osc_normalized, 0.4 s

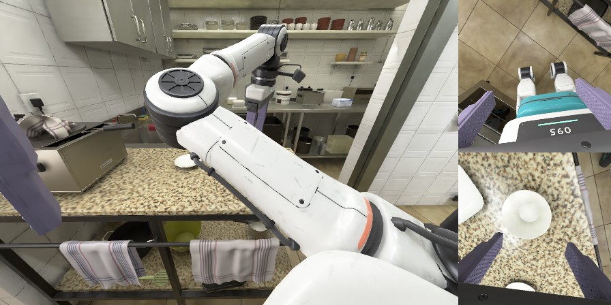R 414 -470 223, 16 -8 -98, -29 95 -12, 99. L 278 40 326, 0 0 -100, 0 -100 0, 128. Camera 135 -66 408, 62 -63 -46, -71 -70 0

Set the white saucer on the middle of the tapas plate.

[0.272, 0.019, -0.181, -0.123, -0.191, 0.377, 0.04, -0.036, 0.172, 0.087, 0.000, 0.000, 0.000, -1.00]
